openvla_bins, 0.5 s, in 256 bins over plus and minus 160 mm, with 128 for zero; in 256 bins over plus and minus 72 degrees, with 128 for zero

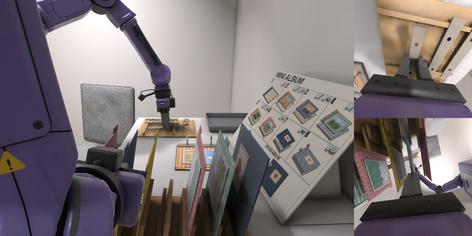R -89 83 354, -3 4 100, -98 -17 -3, 1. L -45 31 980, 9 95 30, 4 -30 95, 23. Base. Camera 348, 0 -95 -30

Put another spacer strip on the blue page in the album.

131 114 124 128 128 128 0 128 114 124 128 128 128 0 128 128 128
